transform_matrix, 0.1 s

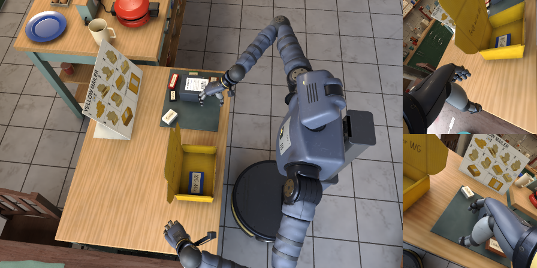R 434 -233 985, 0 19 -98, 100 2 0, 76, tips 15 1 124, 24 92 125, 6 92 125, -10 40 66, -22 39 60. L 484 394 1002, 0 0 -100, -67 74 0, 80, tips 15 1 125, 21 -94 125, 4 -94 126, -13 -95 122, -27 -96 107. Base. Camera 353 550 2304, 8 -42 -90, -99 -12 -3
right matrix: -0.019 1.000 0.001 0.434 0.982 0.018 0.189 -0.233 0.189 0.004 -0.982 0.985; gripper: 0.076; thumb: 0.015 0.001 0.124; index: 0.024 0.092 0.125; middle: 0.006 0.092 0.125; ring: -0.010 0.040 0.066; little: -0.022 0.039 0.060
left matrix: -0.740 -0.672 -0.001 0.484 -0.672 0.740 -0.001 0.394 0.001 0.000 -1.000 1.002; gripper: 0.080; thumb: 0.015 0.001 0.125; index: 0.021 -0.094 0.125; middle: 0.004 -0.094 0.126; ring: -0.013 -0.095 0.122; little: -0.027 -0.096 0.107
base: 0.000 0.000 0.000

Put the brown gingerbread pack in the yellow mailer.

right matrix: -0.018 1.000 -0.002 0.428 0.975 0.018 0.223 -0.287 0.223 0.002 -0.975 0.985; gripper: 0.075; little: -0.021 0.039 0.060
left matrix: -0.740 -0.672 -0.001 0.484 -0.672 0.740 0.000 0.394 0.001 0.001 -1.000 1.002; index: 0.021 -0.093 0.125
